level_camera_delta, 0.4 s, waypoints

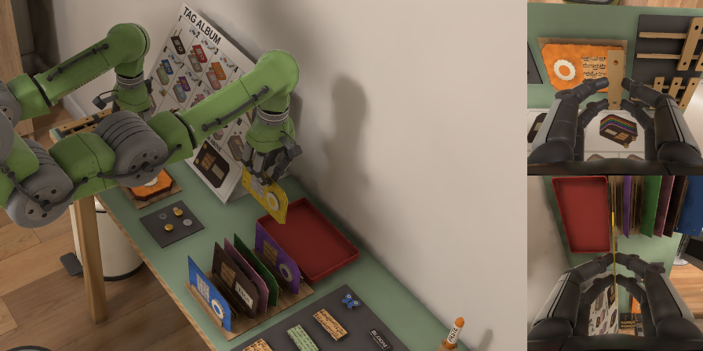R 85 1041 1079, 0 100 0, -81 0 -59, 0, tips 19 -7 146, 18 6 146, -18 6 146, -18 -7 146. L -214 1157 1311, 0 100 0, -59 0 81, 15, tips 18 15 146, 18 -16 146, -18 -16 146, -18 15 146. Base. Camera 1239, 5 70 72, 100 -8 0

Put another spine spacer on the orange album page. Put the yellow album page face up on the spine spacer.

R500500500t500513494i500481490m500482491r500518491 L500503500500501500485t500489495i500517493m500517493r500482493 B499500500
